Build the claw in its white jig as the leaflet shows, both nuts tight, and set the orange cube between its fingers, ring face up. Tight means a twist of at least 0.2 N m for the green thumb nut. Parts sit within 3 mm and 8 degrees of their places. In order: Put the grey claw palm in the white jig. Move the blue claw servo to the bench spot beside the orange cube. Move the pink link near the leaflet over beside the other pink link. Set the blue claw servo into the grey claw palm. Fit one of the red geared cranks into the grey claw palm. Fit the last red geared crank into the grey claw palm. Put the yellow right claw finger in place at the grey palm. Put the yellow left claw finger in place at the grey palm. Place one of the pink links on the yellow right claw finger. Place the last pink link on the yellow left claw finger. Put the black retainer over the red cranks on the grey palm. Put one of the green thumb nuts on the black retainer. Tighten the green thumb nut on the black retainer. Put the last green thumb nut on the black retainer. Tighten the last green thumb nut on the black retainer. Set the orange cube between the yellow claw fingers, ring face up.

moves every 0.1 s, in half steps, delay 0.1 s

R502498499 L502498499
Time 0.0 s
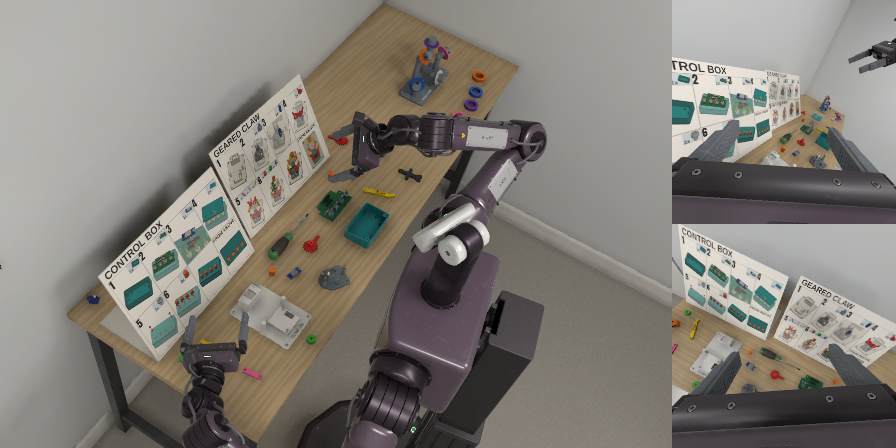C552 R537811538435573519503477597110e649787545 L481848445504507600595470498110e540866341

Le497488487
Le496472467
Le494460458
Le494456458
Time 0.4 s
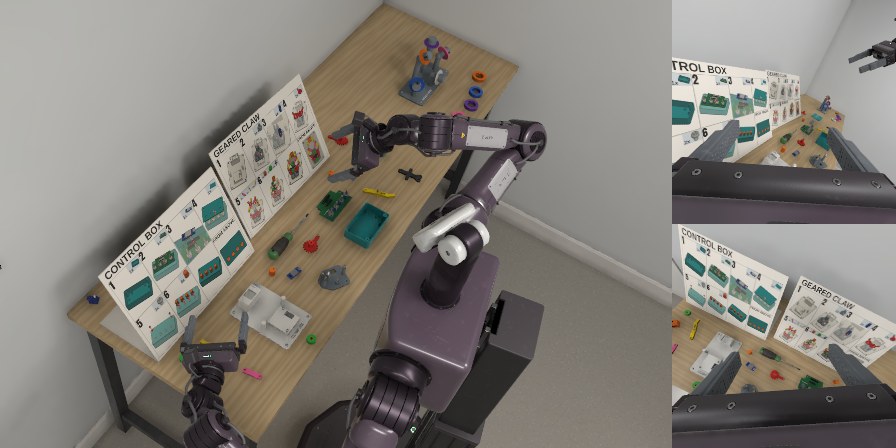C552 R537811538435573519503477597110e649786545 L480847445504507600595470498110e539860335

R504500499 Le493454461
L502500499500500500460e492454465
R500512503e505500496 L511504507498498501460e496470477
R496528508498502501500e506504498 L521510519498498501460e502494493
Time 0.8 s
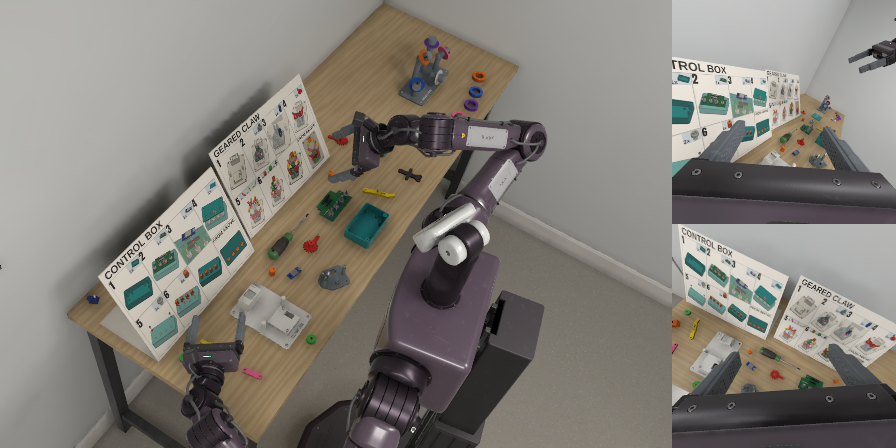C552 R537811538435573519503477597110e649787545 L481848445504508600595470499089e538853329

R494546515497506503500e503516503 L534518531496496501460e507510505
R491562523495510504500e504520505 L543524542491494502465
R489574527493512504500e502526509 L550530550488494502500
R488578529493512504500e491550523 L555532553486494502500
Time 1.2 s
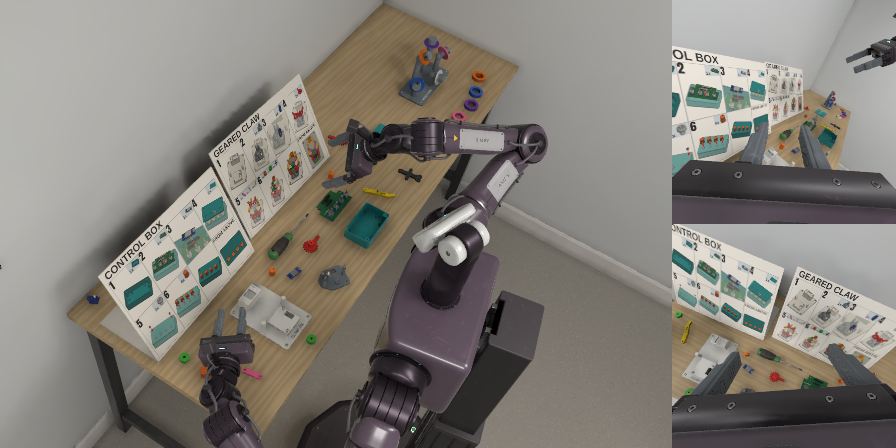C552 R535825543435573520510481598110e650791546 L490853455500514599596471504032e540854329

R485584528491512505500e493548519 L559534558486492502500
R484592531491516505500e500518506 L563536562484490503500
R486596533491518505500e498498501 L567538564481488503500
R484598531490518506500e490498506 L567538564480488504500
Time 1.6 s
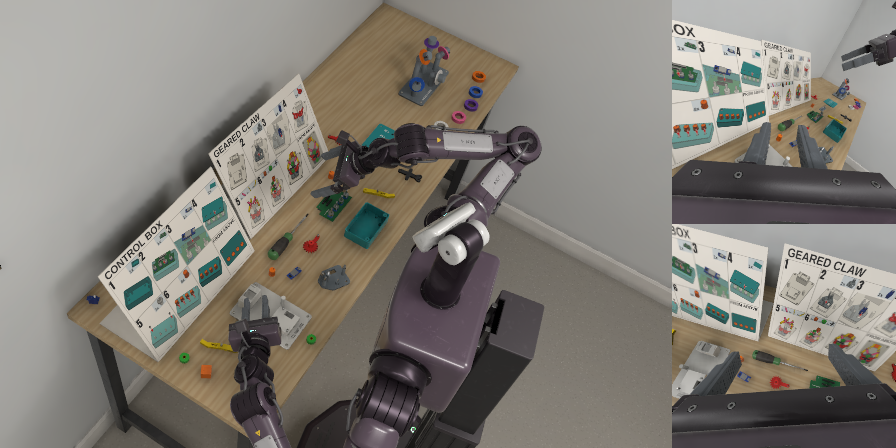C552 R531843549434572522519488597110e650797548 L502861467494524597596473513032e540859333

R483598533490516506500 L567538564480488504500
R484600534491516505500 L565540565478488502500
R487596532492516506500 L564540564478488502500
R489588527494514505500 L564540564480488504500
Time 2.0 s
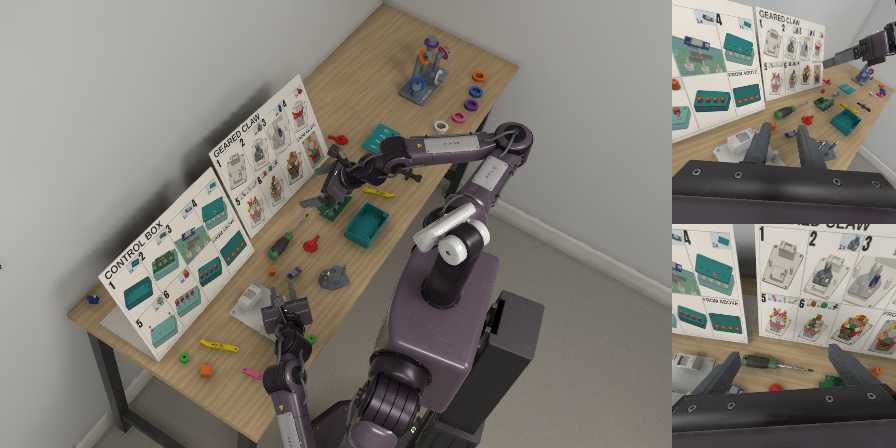C552 R527868558434571525533497594110e645797551 L518871483483540590594480527032e542873350

R493574519495510504500 L565538563480488504500
R493560511 L565538563478488502500
R497542505498502501500 L565538563478488502500
R500520500 L565540563481490503500e436496595
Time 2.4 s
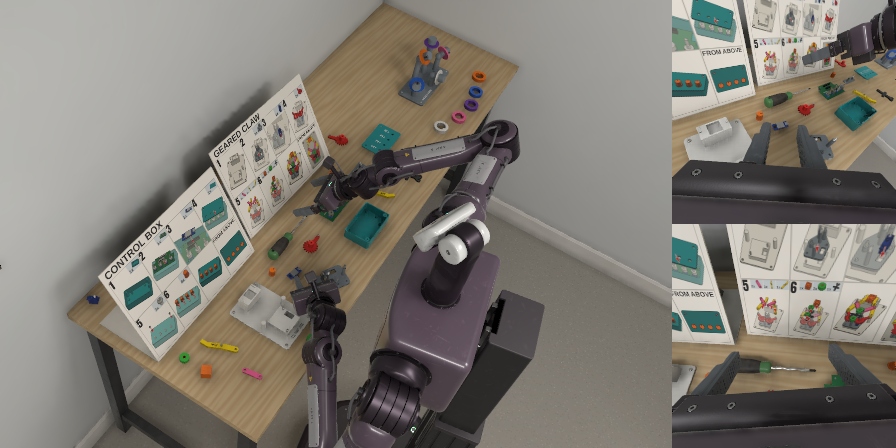C552 R525882561434571527538500593110e640800555 L532879498474553581592487538032e543879368

L567542561481490503500e402470613
L566542560481490503500e401452630
L564540561484490503500e436450632
R502496499 L563540559486490502500e481462620
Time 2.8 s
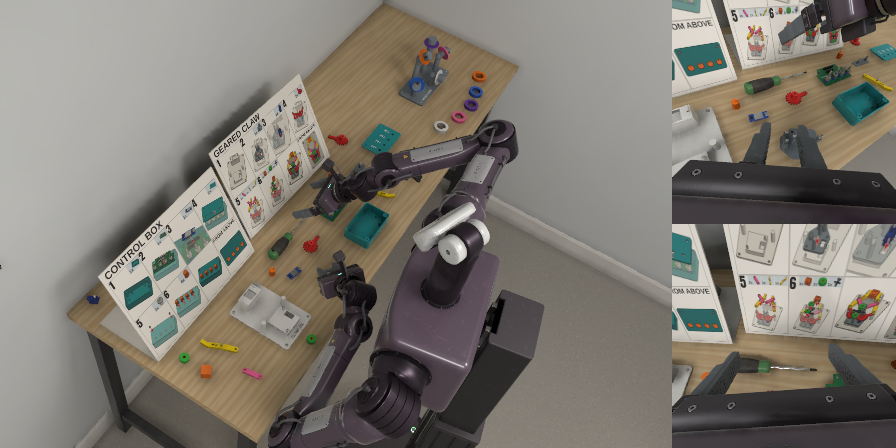C552 R525882561435571527538500593110e639800555 L545888510468562572589494545032e527873388

L559540552486492502500e514478598
L549540543488496502500
L537536532494498500500
L524534519
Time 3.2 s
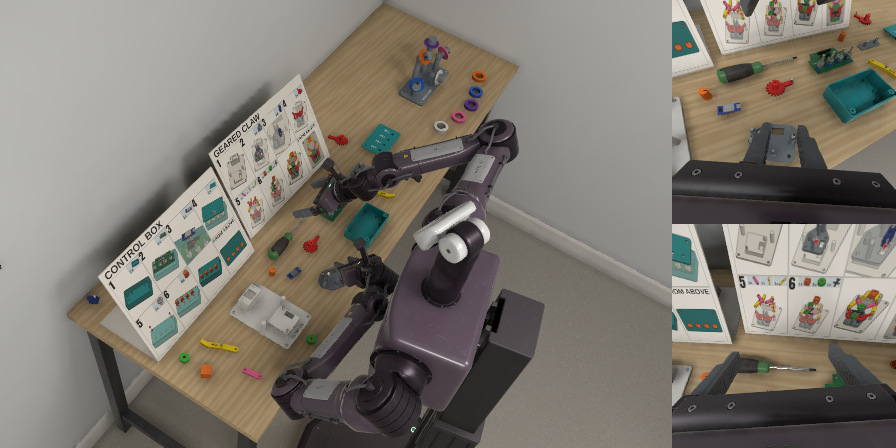C552 R526882562434571527538500593110e639800555 L556897522463568564587500550032e527867410

L514526507500500500500
L506510500
hold
L502498499
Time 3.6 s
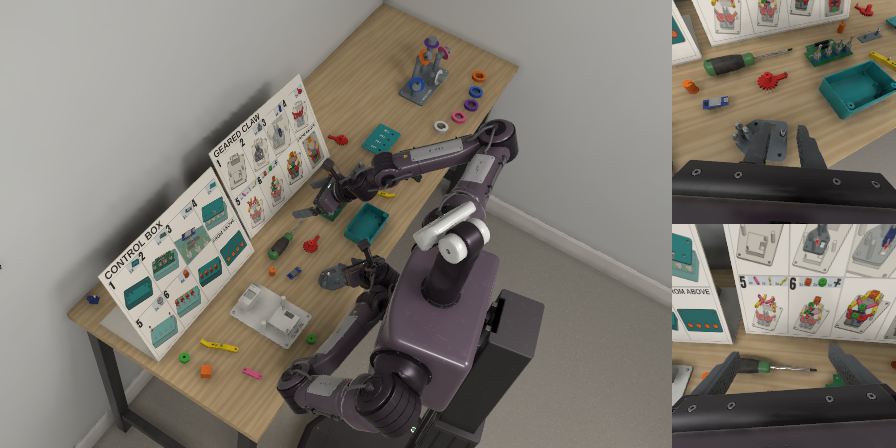C552 R525882561434571526538500593110e639800555 L559901524463568563586500550032e530867414

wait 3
R502496496 L502496496
R500496494
L502498496
hold
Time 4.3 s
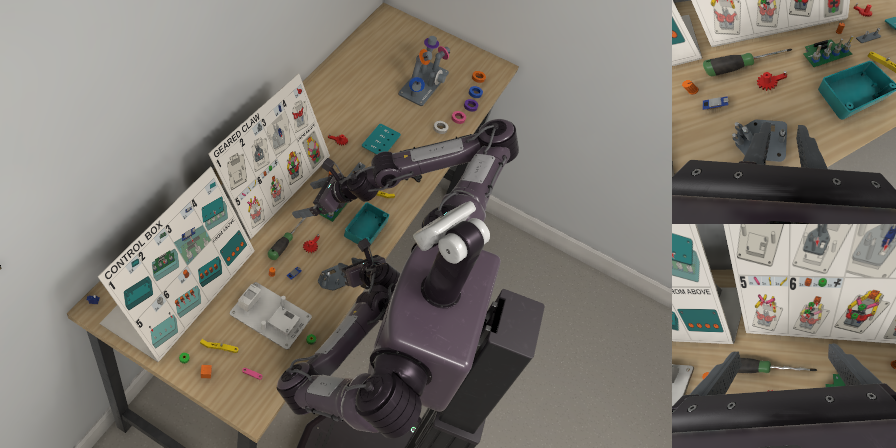C552 R525882561434571527538500593110e639800555 L559901524463568563586500550032e530867414

hold
L497506503499500498500
L494516508
L494524508
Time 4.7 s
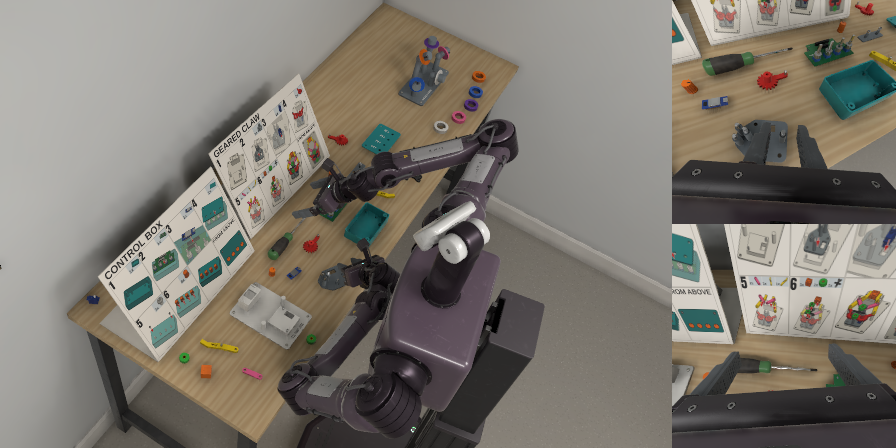C552 R525882561434571526538500593110e639800555 L558903525464569563586500550032e532868413

L495524507500498500500
L497522503
L499520498500500500500
L500516497
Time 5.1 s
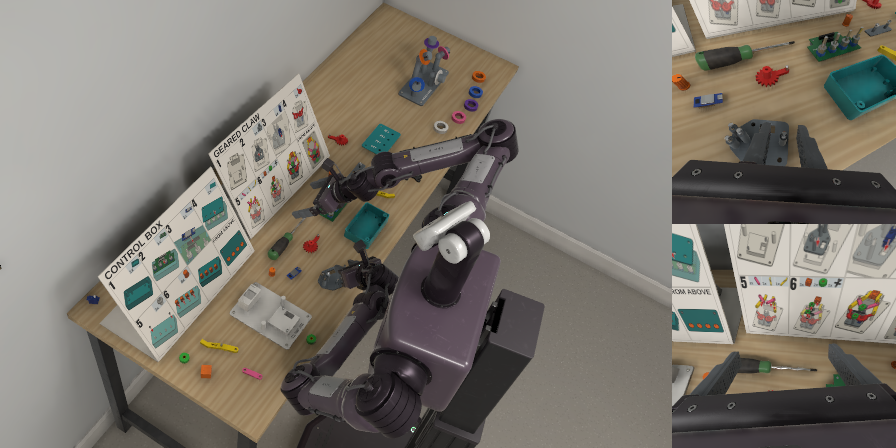C552 R525882561434571526538500593110e639800555 L557908526463569562586500551032e533869414

L500512497
hold
hold
hold
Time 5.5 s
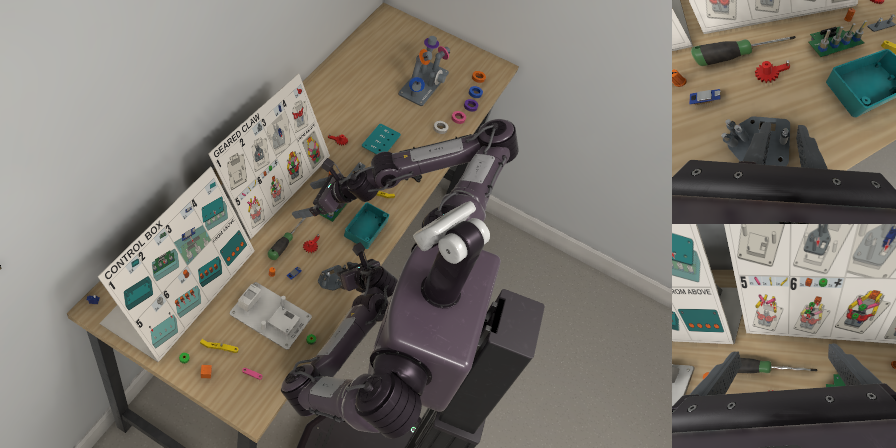C552 R525882561434571526538500593110e639800555 L557910526463569562586500551032e533869414

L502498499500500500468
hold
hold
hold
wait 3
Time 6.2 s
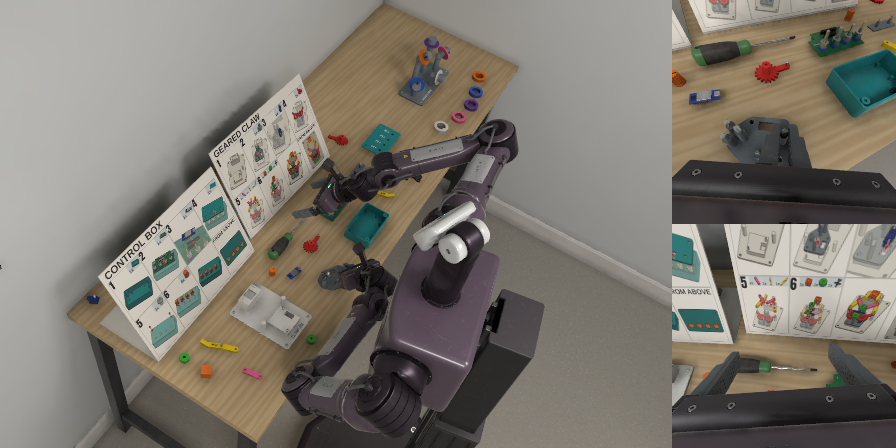C552 R525882561434571526538500593110e639800555 L557910526463569562586500551009e533869414

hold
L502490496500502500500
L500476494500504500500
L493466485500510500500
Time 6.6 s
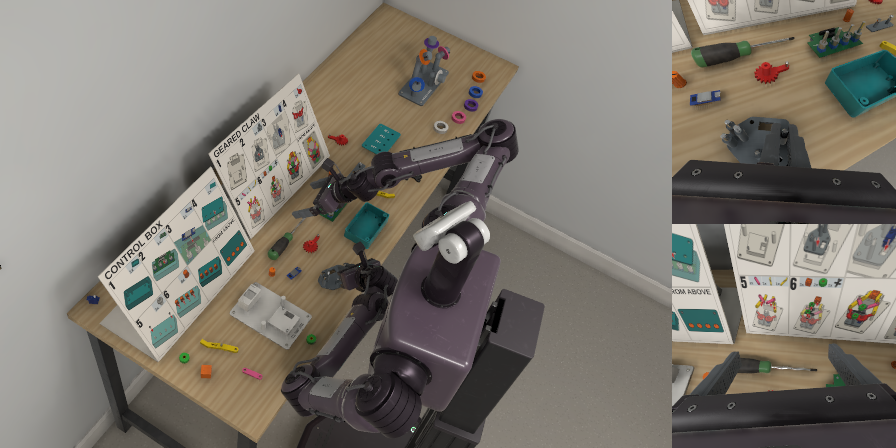C552 R525882561434571526538500593110e639800555 L557909526464569562587500550008e533869413

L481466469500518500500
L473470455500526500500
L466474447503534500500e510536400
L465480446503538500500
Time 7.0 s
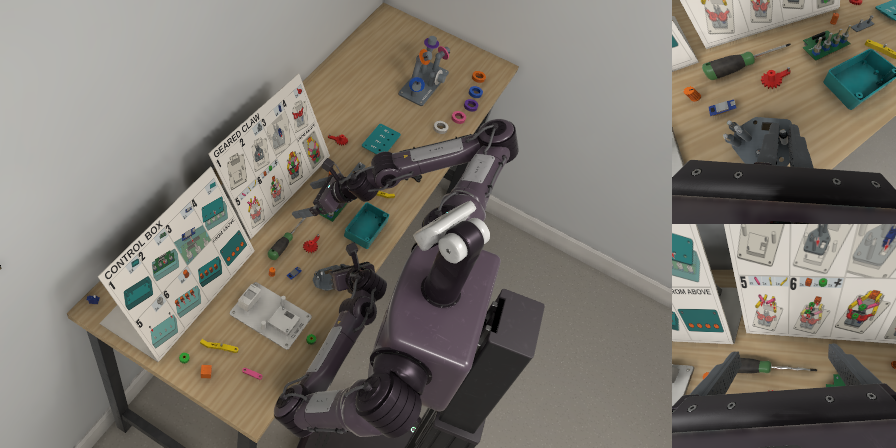C552 R525882561434571526538500593110e639800555 L552902519475569567594500535010e530872402

L465486446500538500500
L466490447500536500500
L468492449501536502500
L469492450500538500500
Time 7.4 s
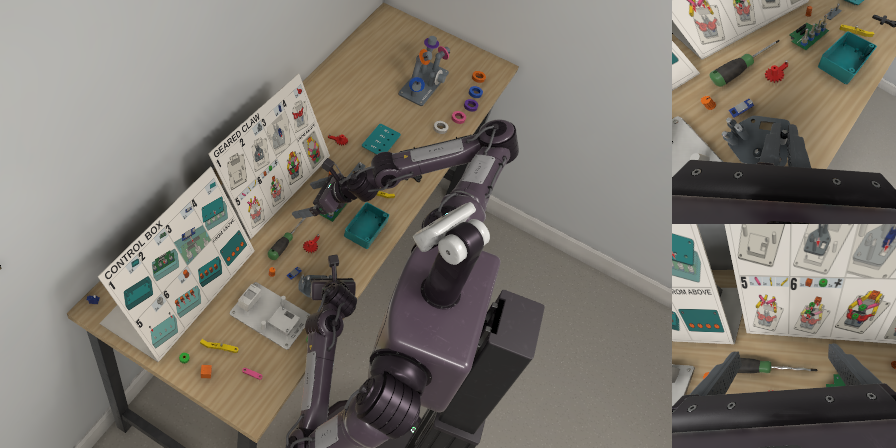C552 R525882561434571526538500593110e639800555 L544899508494569573600500508008e537879383

L468494449499538498500
L468494449500538500500
L468492449500538500500
L467494445499538498500
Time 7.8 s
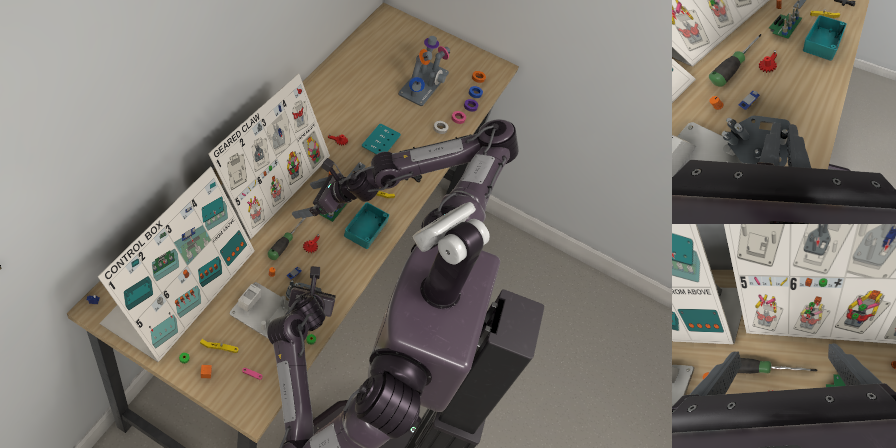C552 R525882561434571526538500593110e639800555 L537898497515568572598500479008e534877376

L464496441499538498500
L464502444500534500500e449462477
L466508450500526500500e451458473
L476514462500518500500e464466476
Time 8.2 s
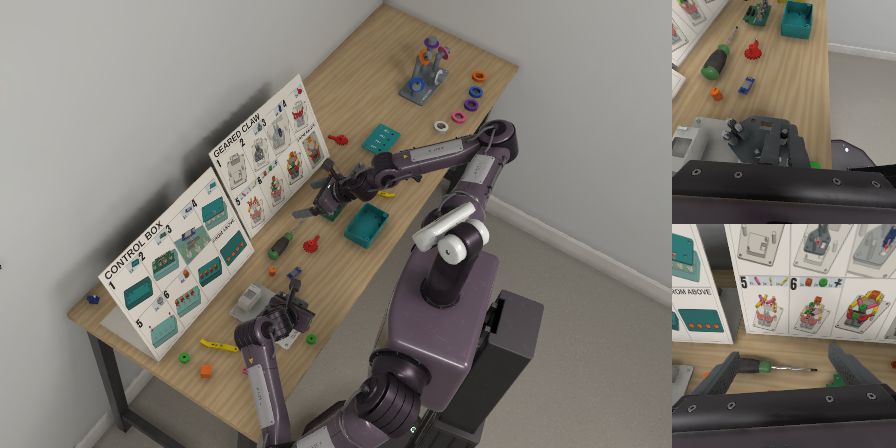C552 R525882561434571526538500593110e640800555 L528898484533568565589500454008e524870371

L488520479e482480484
L495518491e494492492
hold
hold
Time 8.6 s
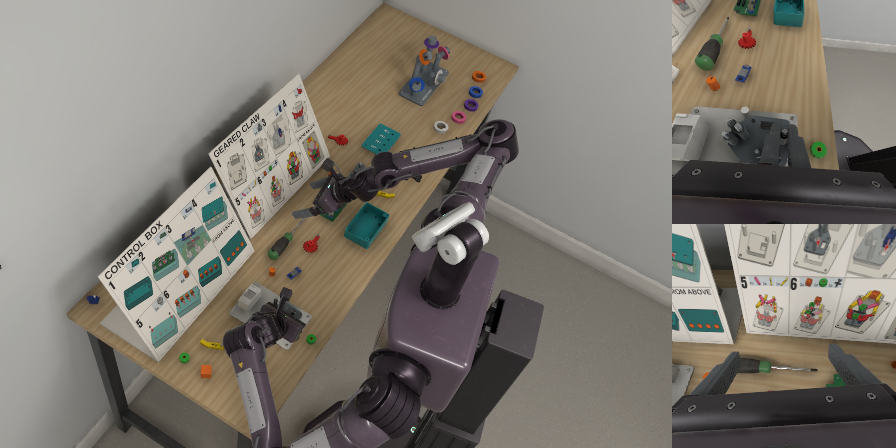C552 R525882561434571526538500593110e640800555 L526901481537568563586500449008e519865367

hold
hold
L500498497498494501500
L500498497498488504500
hold
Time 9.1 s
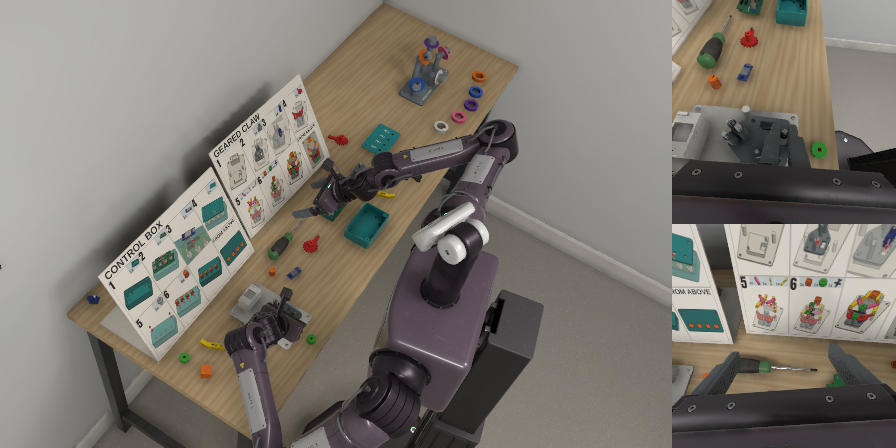C552 R525882561434571526538500593110e640800555 L526901481534569563588500452008e519865366

L502498496500496500500
L500500497
L499504498
L502504499
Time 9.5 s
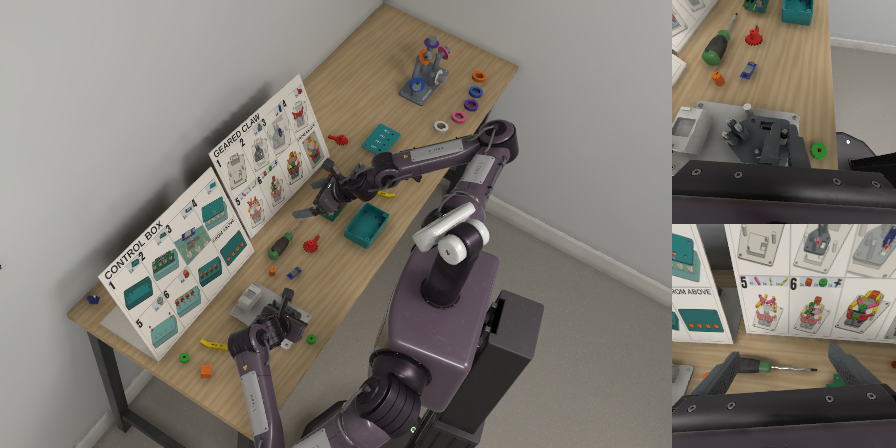C552 R525882561434571526538500593110e640800555 L525902480532570564589500455008e520865365

L503502497
L503504497
L502506499
L500506497500502500500
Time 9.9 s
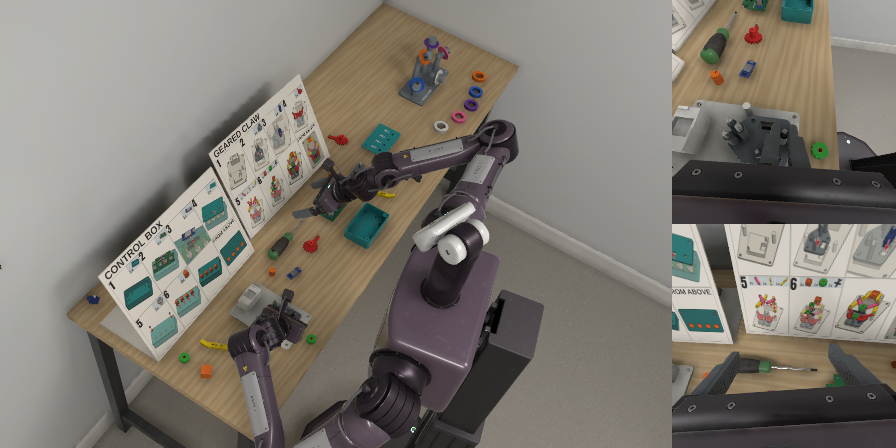C552 R525882561434571526538500593110e640800555 L526903481532570564589500455008e520866365

L500506497500504500500
L500506497
L500506497501502502500
L500504497
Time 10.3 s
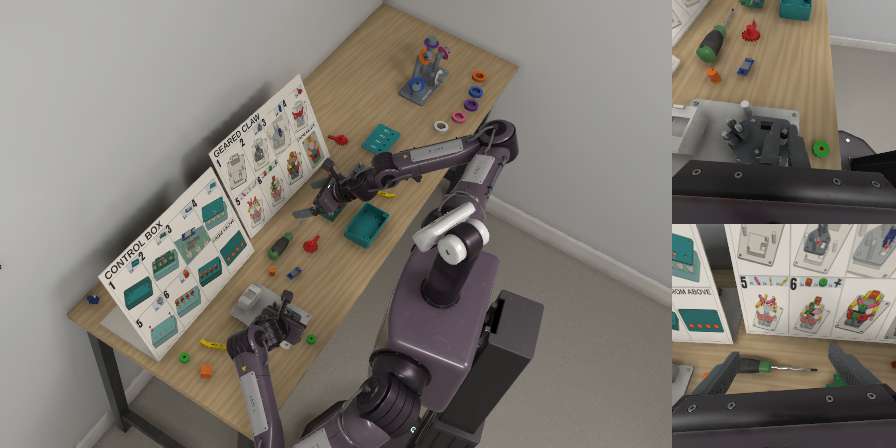C552 R525882561434571526538500593110e640800555 L526904480534570563588500453008e520866365

hold
hold
L500498497
hold
hold
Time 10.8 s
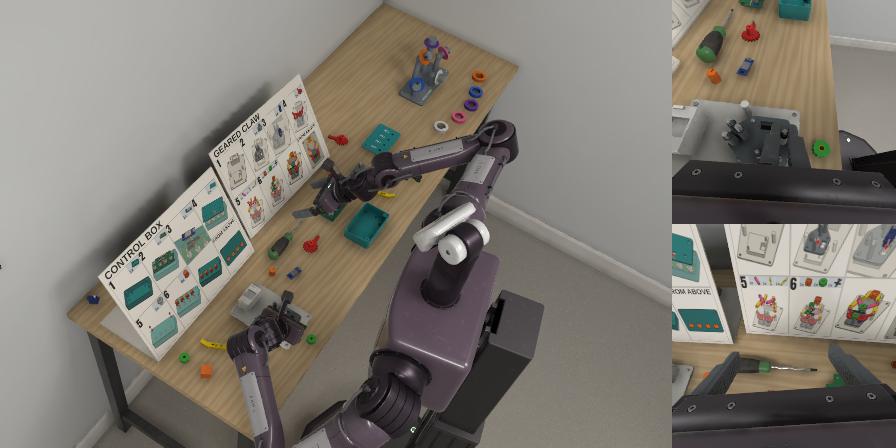C552 R525882561434571526538500593110e639800555 L526904480533570564588500453008e520866365

hold
L500500497500500500526
hold
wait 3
L502498499
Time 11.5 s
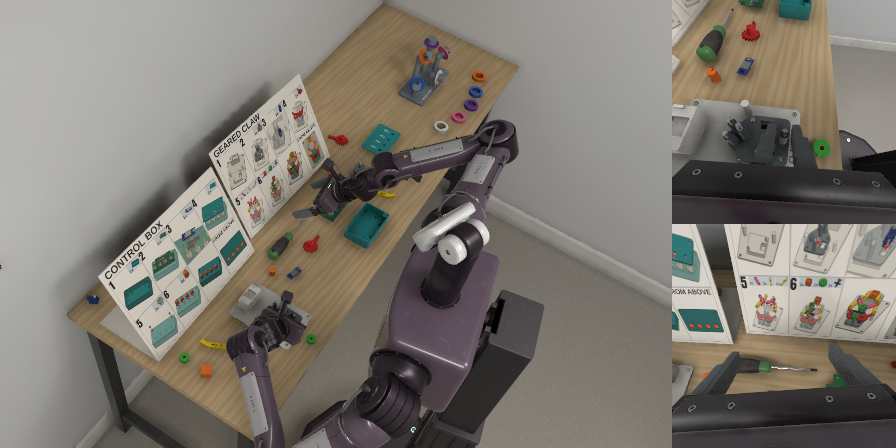C552 R525882561434571526538500593110e640800555 L525905480533570563588500453025e520866365

hold
hold
L502492499
L502478499
L498462494500498500500
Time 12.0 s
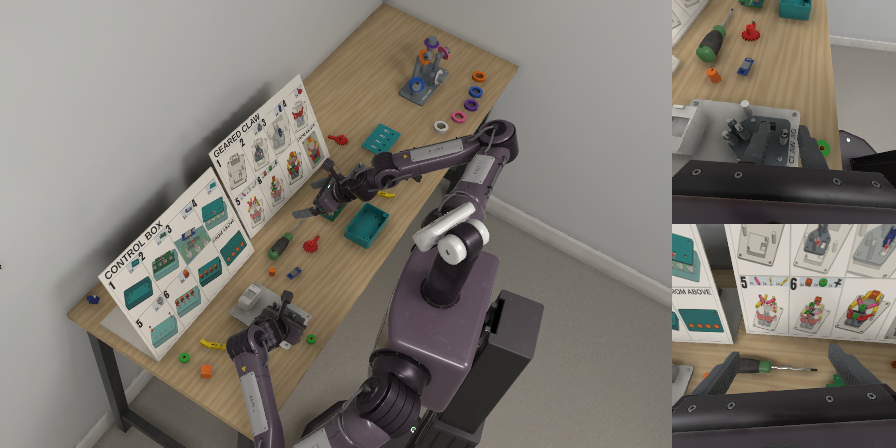C552 R525882561434571526538500593110e640800555 L526904481534570563588500453034e520866365

L491450486500494500500
L480448473500486500500
L461462454500474500500
L448478442500468500500
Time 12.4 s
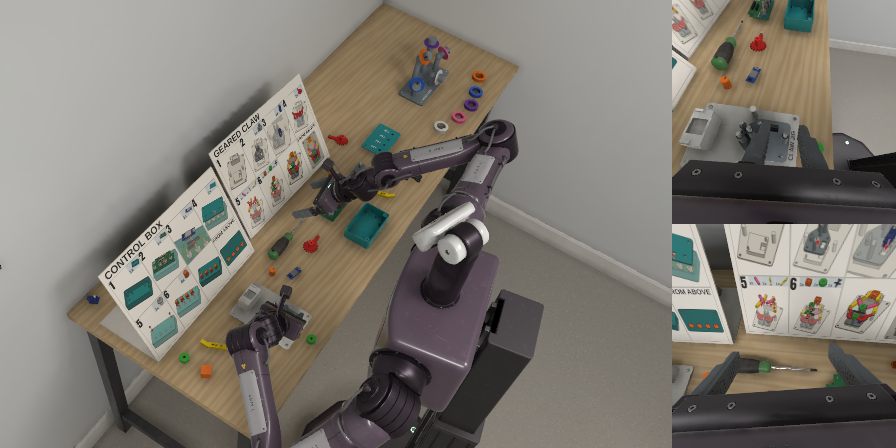C552 R525882561434571526538500593110e640800555 L523894478530570565591500458034e518863363

L447490437503466500500
L450494443503464500500
L452496446500464500500
L453498448500464500500e534486448
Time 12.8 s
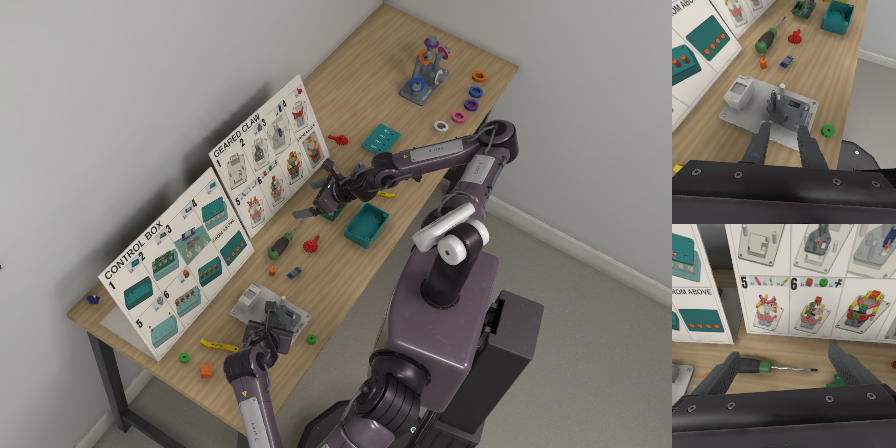C552 R525882561434571526538500593110e640800555 L511891465512569571599501483034e524859347

L455500449501464502500
L456500451501466502500
L457498452500466500500
L457498452500464500500
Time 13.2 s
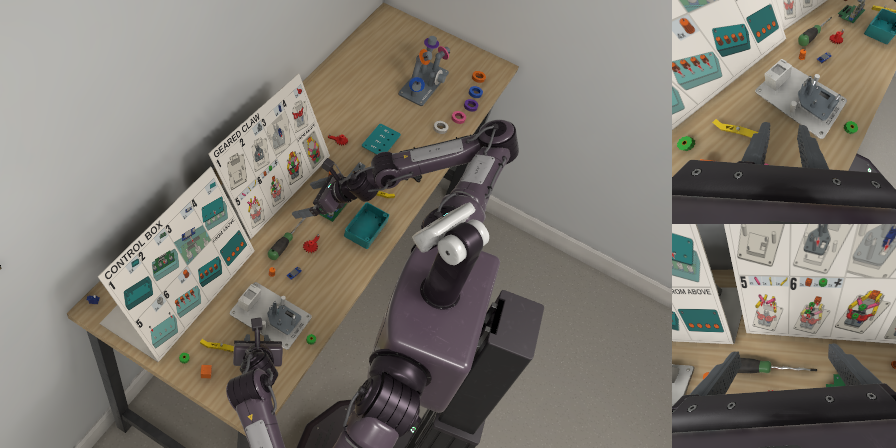C552 R525882561434571526538500593110e640800555 L501891455492569572599501510034e531855335

L457498452501464502500
L458498449501464502500
L458498449500464500500
L457498452500466500500
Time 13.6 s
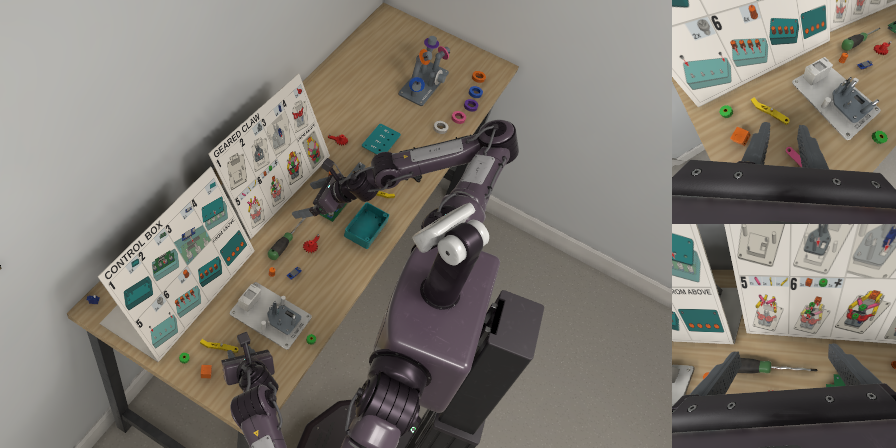C552 R525882561434571526538500593110e640800555 L490891443471569566592501540034e537847325

L456498451501466502500
L455498449501464502500
L455500446500464500500
L454500445500464500500
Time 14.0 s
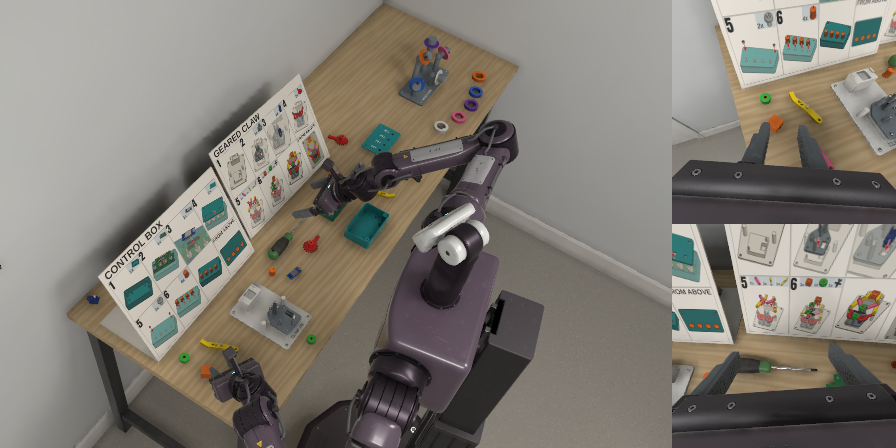C552 R525882561434571526538500593110e640800555 L479891432454568557578500563034e540842321

L450500443501464502500e511490491
L447502440501466502500e510496497
L446506438500468500500e505496496
L451514445500472500500
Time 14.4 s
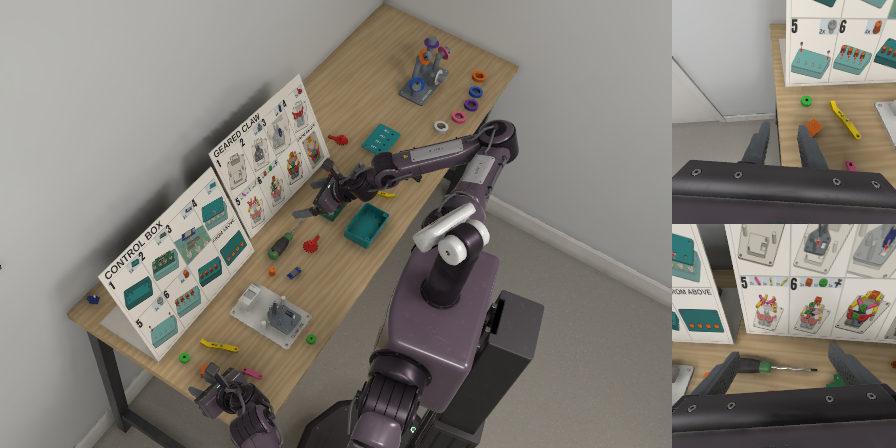C552 R525882561434571527538500593110e639800555 L469891422442568545561500579034e541840319

L465522459500484500500
L480524473500494500500
L491512486
hold
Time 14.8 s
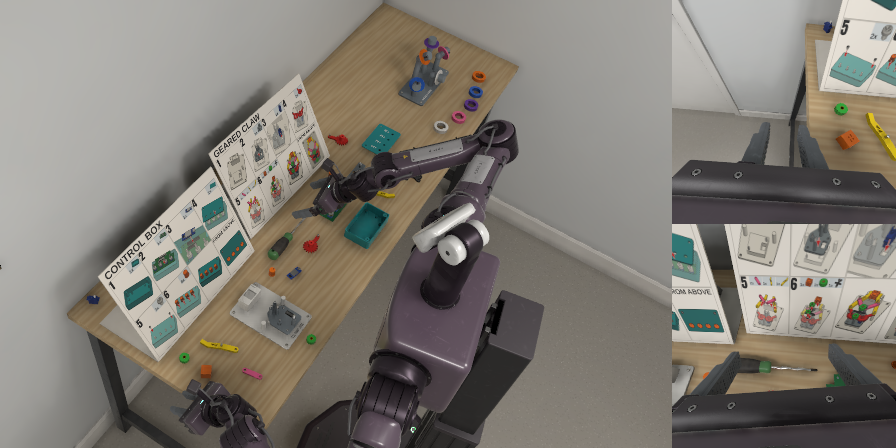C552 R525882561435571527538500593110e639800555 L460895412437568536550500587034e542839319

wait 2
L502500499
L503500500
L503500500
L503500500
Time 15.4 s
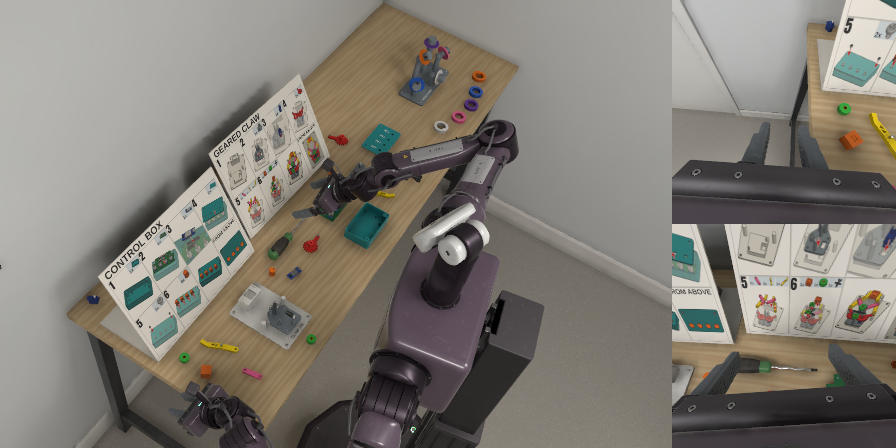C552 R525882561434571527538500593110e639800555 L460896412437568536550500587034e542839319

hold
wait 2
B500502498
B500507494
B500514488
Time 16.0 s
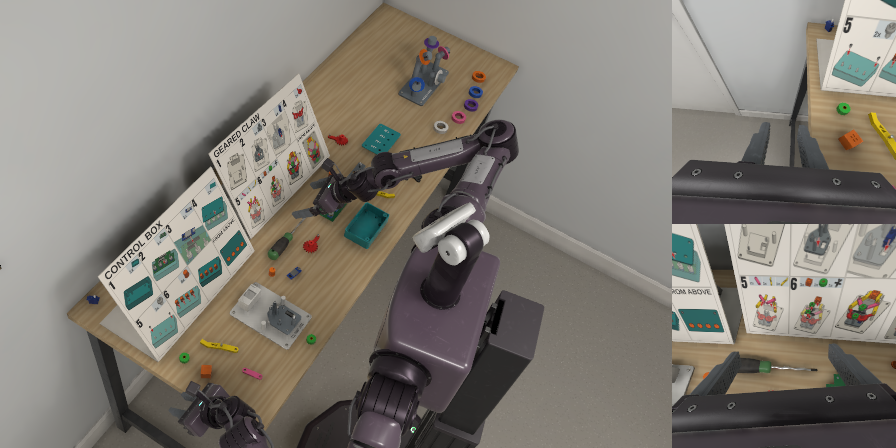C552 R525882561435571527538500593110e640800555 L460896413437568536550500587034e542840319

B501521482
B501527477
B501533472
B501538467
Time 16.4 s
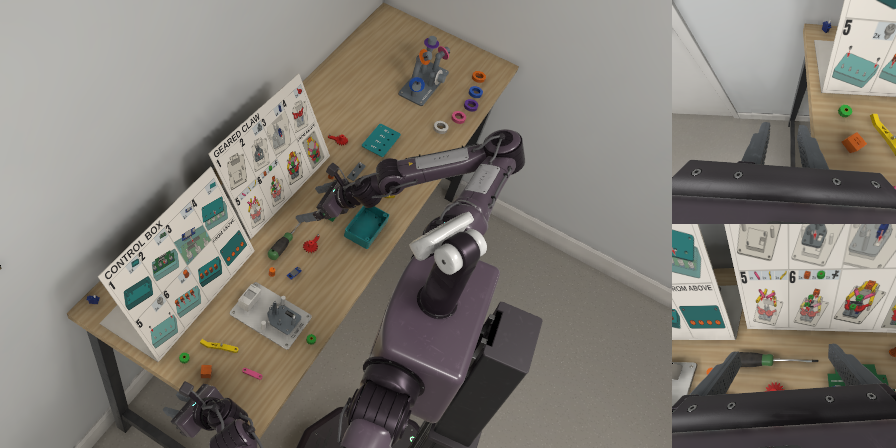C552 R529882557436571530543500590110e643800545 L456896412439568540554500584034e533839314

B502543463
B502547459
B503552455
B503556451
